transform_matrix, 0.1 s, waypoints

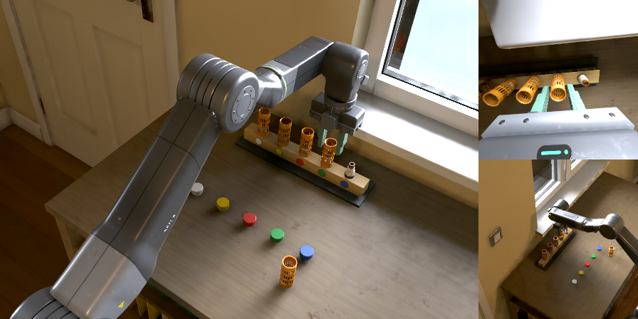R 783 -60 104, 0 -1 -100, 1 -100 1, 36. Base. Camera -86 -402 940, 59 40 -70, 59 -81 3
matrix: 1.000 0.008 -0.002 0.783 0.008 -1.000 -0.005 -0.060 -0.002 0.005 -1.000 0.104; gripper: 0.036
base: 0.000 0.000 0.000

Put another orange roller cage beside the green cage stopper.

matrix: 1.000 0.000 -0.001 0.783 0.000 -1.000 0.000 -0.060 -0.001 0.000 -1.000 0.104; gripper: 0.031
